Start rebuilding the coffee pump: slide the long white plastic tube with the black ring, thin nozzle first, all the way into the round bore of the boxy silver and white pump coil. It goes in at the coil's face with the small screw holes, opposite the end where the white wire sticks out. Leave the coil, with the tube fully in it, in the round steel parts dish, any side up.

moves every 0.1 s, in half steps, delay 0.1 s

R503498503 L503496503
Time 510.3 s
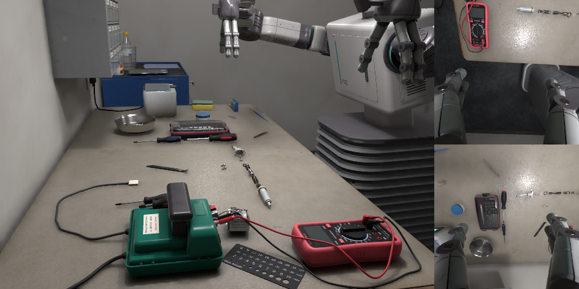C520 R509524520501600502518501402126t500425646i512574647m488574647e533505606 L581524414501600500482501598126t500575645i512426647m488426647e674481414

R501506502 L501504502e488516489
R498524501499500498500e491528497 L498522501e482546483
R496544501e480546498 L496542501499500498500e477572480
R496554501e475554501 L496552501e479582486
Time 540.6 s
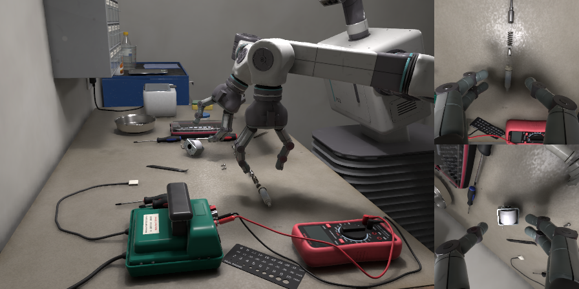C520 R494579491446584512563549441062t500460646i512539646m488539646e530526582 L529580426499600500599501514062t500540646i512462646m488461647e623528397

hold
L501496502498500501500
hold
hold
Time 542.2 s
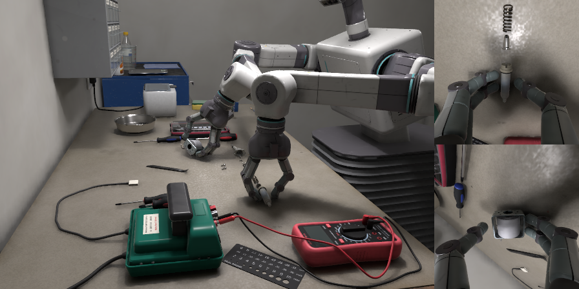C520 R485590492446584512563549440062t500460646i512538646m488539646e530532581 L530595424499600500599501514027t500523645i512479646m488479646e623531397

Lt500501501i500498501m500497501
Ri500501501 Li500497501m500497501
R501498502
Ri500502501 Lm500497501
Lm500497501
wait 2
R499502503i500503500 L501502504t500501501
R499502503501502502500 L501504504
R499502503
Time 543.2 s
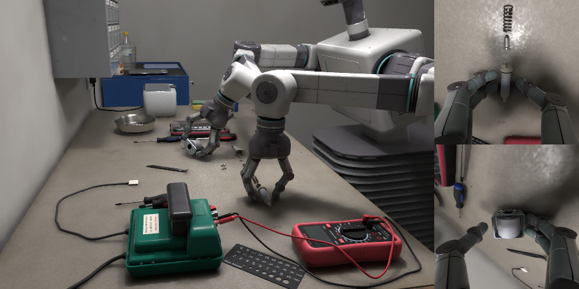C520 R485590492447584512563549439061t500460646i512538646m488539646e530532581 L530595424499600500599501514030t500524646i512477647m488477647e623531397

Lt500502500
Ri500504501
hold
Rt500503500i500499501m500497500 Lt500498500i500502500m500501500
Rt500505500i500496500m500495500 Lt500496500i500505500m500505500
Rt500505500i500495500 L503502501t500495500
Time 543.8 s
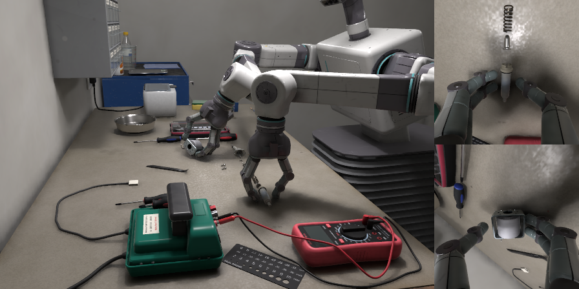C520 R485591492447584512563549439057t500462646i512536646m488537646e530532581 L530595424499600500599501514028t500523645i512478647m488478647e623531397

Rt500505500i500499500m500495500 Lt500495500i500505500m500505500
Rt500505500i500502500m500495500 Lt500495500i500505500m500505500
Rt500501500m500495500 Lt500495500i500505500m500505500
R503498501t500499500m500495500 L503502503t500495500i500505500m500505500
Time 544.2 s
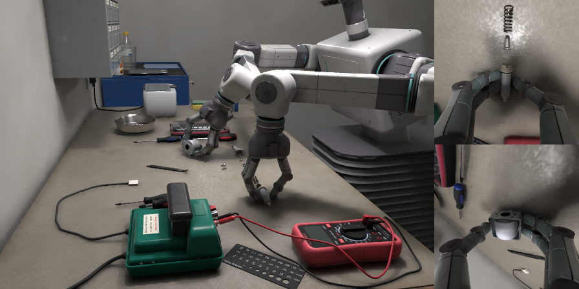C520 R485591492446583513562549439050t500466646i512534646m488532647e530532581 L530595424499600500599501514017t500518645i512484647m488484646e623531397

Rt500507499i500495500 Lt500495500i500505500m500505500
Rt500520495i500486498m500488497 Lt500495500i500505500m500505500
Rt500530490i500479495m500480494 Lt500495498i500504499m500503499
Rt500531489i500479495m500477493 Lt500484493i500511495m500511495
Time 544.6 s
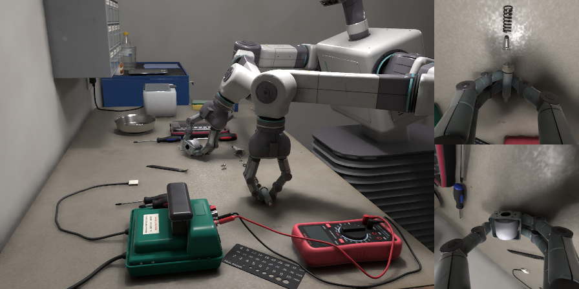C520 R485591492446583513562549439046t500468645i512531646m488531647e530532581 L530595424499600500599501514012t500516646i512487647m488487647e623531397

Rt500531489i500477494m500476493 L503502501t500474486i500519490m500519490
R503494501 L503498501t500473484i500521489m500521489
R503488501 L503492501t500473485i500521490m500521490
R503476501m500475492 L501476504
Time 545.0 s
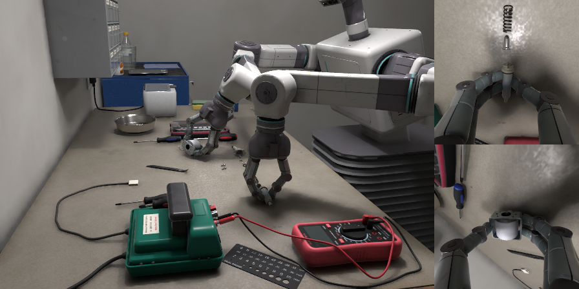C520 R485591492446583513562549439045t500469645i512531646m488531647e530532581 L530595424500600500599500514009t500514644i512488646m488488646e623531397

R503462503e502482499 L504460505500502500500
R506452505495500497500e499478504 L506448513503508501500
R508446504490502495500e497482511 L507446523508516504500
R512450505482506491500e495490518 L509450537514526506500
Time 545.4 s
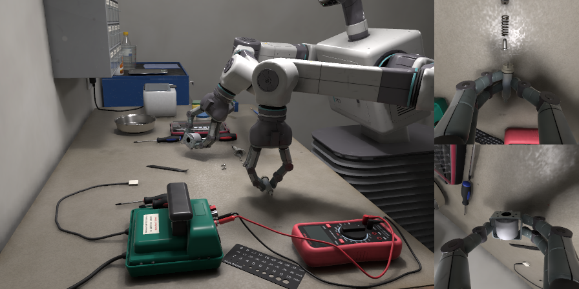C520 R486583492448585510563546438045t500469645i512531646m488531647e529528583 L531586426498600502600502508009t500514644i512488646m488488646e624530396

R518458505475508487500 L512456546519534507500
R523470506469510482500 L515464556521540508500
R527480506464512478500 L517472562523544512500
R528486504461512476500 L518474566524544516500
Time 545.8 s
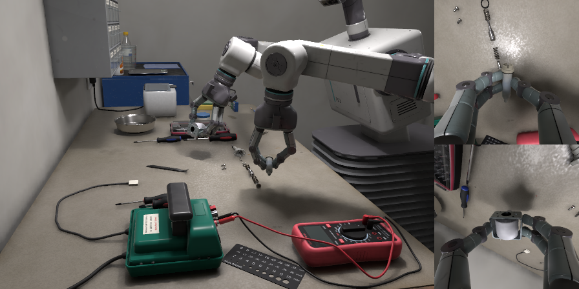C520 R490577492458591495562524426045t500469645i512531646m488531647e527529592 L533579438495598517598509482009t500514644i512488646m488488646e628530396

R529486506463512474500 L520474565524544518500
R531486505464512473500 L520474565524544518500
R529486506464514473500e494532548 L520474565523544520500
R529486506464514471500e498534547 L521474567522544523500
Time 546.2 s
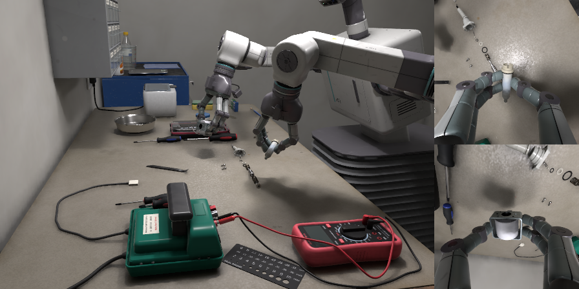C520 R497575492474593474557493418045t500469645i512531646m488531647e525536603 L537574452490593536585526455009t500514644i512488646m488488646e632531396

R529486506466512471500e499538544 L521474567522540524500
R529484506466512471500e503540543 L521474567521540527500
R529488506467512468500e504544541 L520476565522540529500
R528484504467512466500 L518474564520538531500
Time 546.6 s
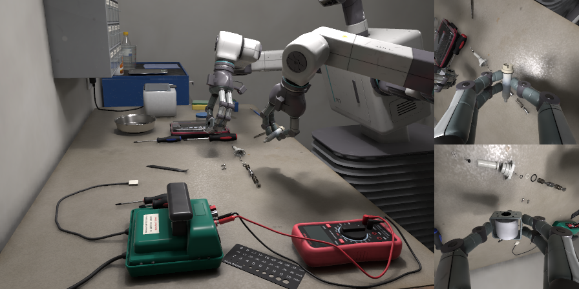C520 R503572492490588453544462419045t500469645i512531646m488531647e526544613 L541569465486584553562548439009t500514644i512488646m488488646e636532396

R528486504468510466500 L518476566521536533500
R528488504471510467500 L520478563521536533500t500474486i500522489m500522490
R528488504471510467500 L518476564519534534500
R525488505473508468500 L508482558516528531500
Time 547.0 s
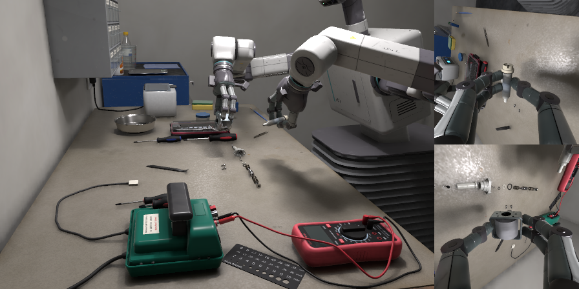C520 R509570491505576436526437427045t500469645i512531646m488531647e528553620 L544564479483572568532569435009t500514644i512488646m488488646e640533396

R521490506477506474500 L496490554513522527500
R514492506484504482500 L475504548510516520500
R511494503490502487500 L458514540506510513500e439482498
R507494502 L451520530e433480500
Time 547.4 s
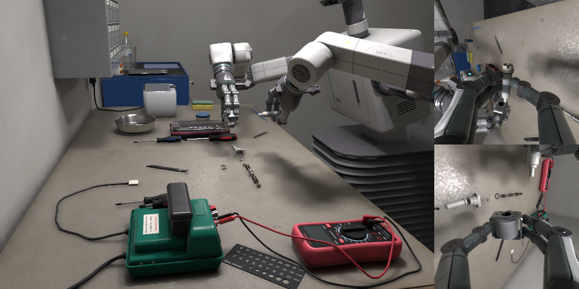C520 R512568492514566426513425435045t500469645i512531646m488531647e530559625 L539565489482564575513577437009t500514644i512488646m488488646e633531396

L455518522e442482501
L467516516
L476508512
hold
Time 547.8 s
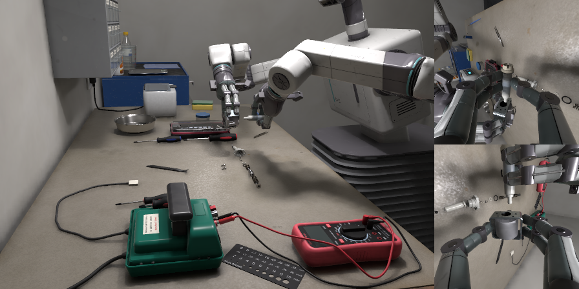C520 R512568491515566426512425435045t500469645i512531646m488531647e530559625 L531568492482564575512577437009t500514644i512488646m488488646e624529397

hold
hold
L495492510501492496500
L486490515503488491500
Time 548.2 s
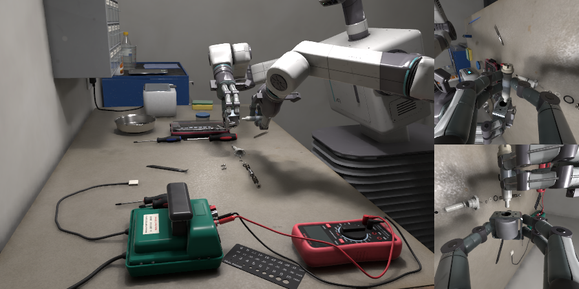C520 R512568491515566426512425435045t500469645i512531646m488531647e530559625 L530568493481564575514577438009t500514644i512488646m488488646e623529397

L481492512501490491500
L480496502
L485496498
L489496497
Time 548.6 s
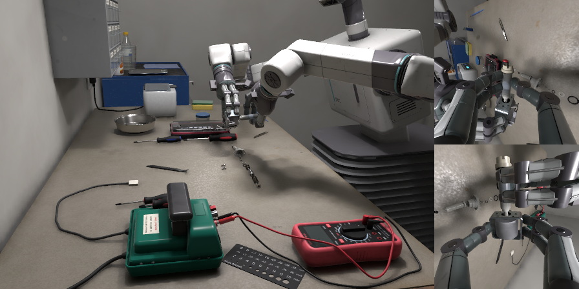C520 R512568492515566426512425435045t500469645i512531646m488531647e530559625 L526568494480564574520577439009t500514644i512488646m488488646e619527397

Rt500529490i500476493 L492494500
L492494502
L496498499
L499502496
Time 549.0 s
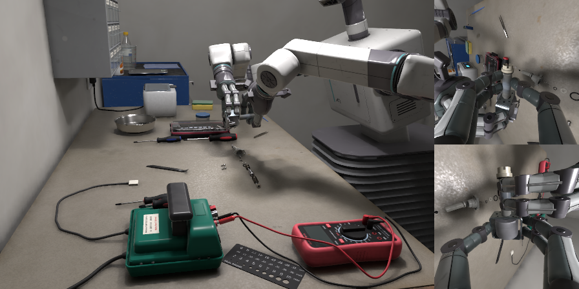C520 R512568492515566426512425435045t500469645i512531646m488530647e530559625 L524568493480564574520577439009t500514644i512488646m488488646e618527398

L500498500
L499492504
L499494503
L499500498
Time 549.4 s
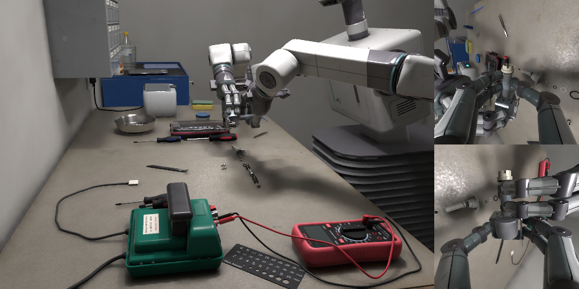C520 R512568492515566426512425435044t500469645i512531646m488530647e530559625 L524568493480564574520577439009t500514644i512488646m488488646e617527398

L500500500
L499496503
L497494503t500475487m500523488
hold
